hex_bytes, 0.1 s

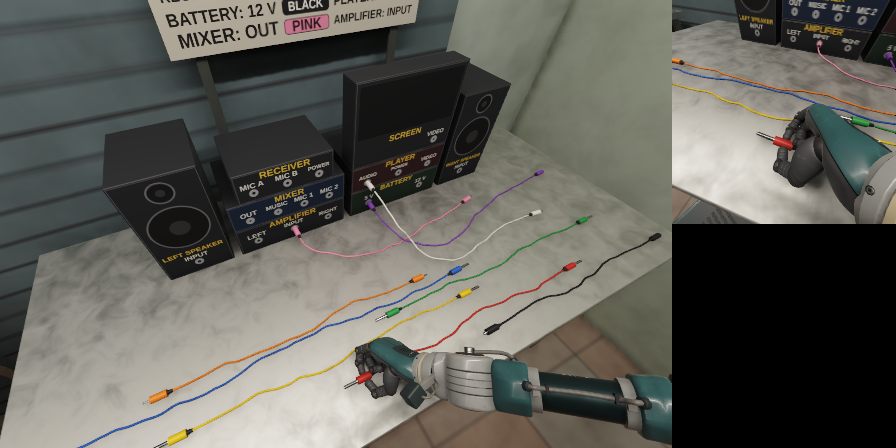R 52 653 174, -48 85 -23, -44 0 90, 2, tips 18 34 106, 18 59 107, 6 43 73, -10 40 65, -21 39 59. Base. Camera 651, 0 74 67, 100 0 0

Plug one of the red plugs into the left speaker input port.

85780077C800800800FFF8008008008008008008008008008008008008027F77ED800800800
